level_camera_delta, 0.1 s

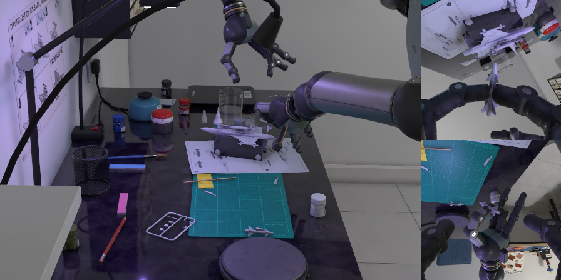R 112 485 1494, 28 81 -52, 92 -6 39, 73, tips 0 -48 145, 23 99 133, 0 42 146, -23 101 131. L 154 572 1392, -25 55 80, -86 -51 8, 0, tips 0 10 128, 23 -88 140, 0 -8 130, -23 -93 137. Base. Camera 1476, 1 41 91, 100 -1 0

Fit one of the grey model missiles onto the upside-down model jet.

R506482490495511487498t500503500i500502498m500501500r500502498 L500475504522501516499t500498499i500495496m500504498r500500500 B500500500
